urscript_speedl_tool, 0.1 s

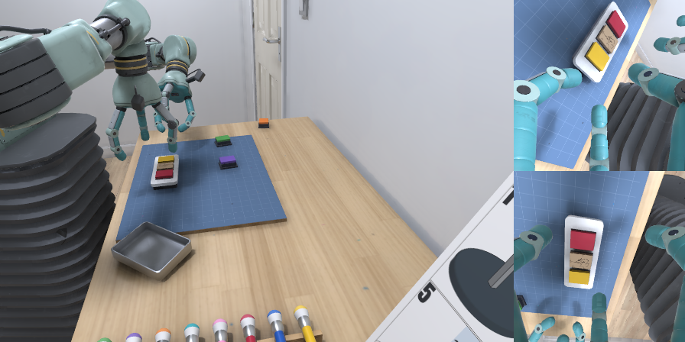R -244 293 687, -1 100 0, -98 -1 20, 99, tips 0 -58 147, 50 28 147, -50 28 147. L -234 313 862, -4 64 -77, -3 -77 -64, 49, tips 0 40 147, 25 -14 147, -25 -15 147. Base. Camera 412, -2 47 88, 100 3 0

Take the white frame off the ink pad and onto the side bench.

speedl(in_tool([-0.108, 0.000, 0.088, 0.00, 0.01, -0.76]), a=5) # right
rq_move(77) # right
set_thumb([0.000, 0.000, 0.000]) # right
set_index([0.000, 0.000, 0.000]) # right
set_middle([0.000, 0.000, 0.000]) # right
speedl(in_tool([0.000, 0.000, 0.000, 0.00, 0.00, 0.00]), a=5) # left
rq_move(208) # left
set_thumb([0.000, -0.043, 0.000]) # left
set_index([-0.031, 0.027, 0.001]) # left
set_middle([0.031, 0.019, 0.001]) # left
set_base([0.000, 0.000, 0.00])
